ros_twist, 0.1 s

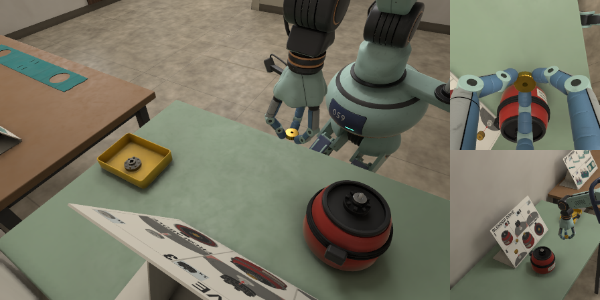R 462 122 157, 1 0 -100, -85 52 0, 22, tips 0 -19 146, 17 9 146, -17 9 146. Camera 804 402 537, -37 -60 -71, -83 56 -4

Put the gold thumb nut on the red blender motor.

twist: {linear: {x: 0.010, y: 0.116, z: 0.116}, angular: {x: -0.07, y: 0.03, z: 0.48}}
gripper: {position: 0.007}
thumb: {thumb_x: 0.000, thumb_y: 0.000, thumb_z: 0.000}
index: {index_x: 0.000, index_y: 0.000, index_z: 0.000}
middle: {middle_x: 0.000, middle_y: 0.000, middle_z: 0.000}
